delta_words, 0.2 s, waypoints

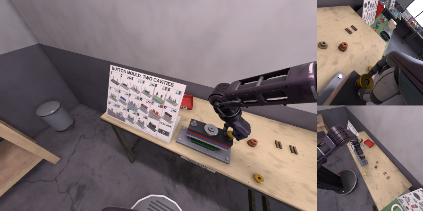R 286 410 235, 0 100 0, 91 0 -42, 15, tips 14 19 104, 13 58 105, 6 37 53, -8 36 47, -18 35 43. Base. Camera 563, 0 72 69, 100 0 0

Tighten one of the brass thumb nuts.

R left 1 away 1 tipaway 0 close 15t502509498i500490498m500500500r500500500l500500500 B500500500
